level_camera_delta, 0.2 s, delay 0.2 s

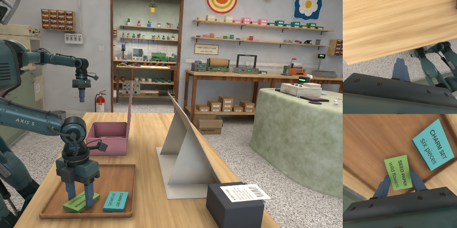R -234 423 641, 3 100 6, 91 0 -41, 53. L -500 312 1450, 2 100 -10, -29 -9 -95, 0. Base. Camera 1244, 1 24 97, 100 -5 0

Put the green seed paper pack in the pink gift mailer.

R501463501500500500491 B500500500
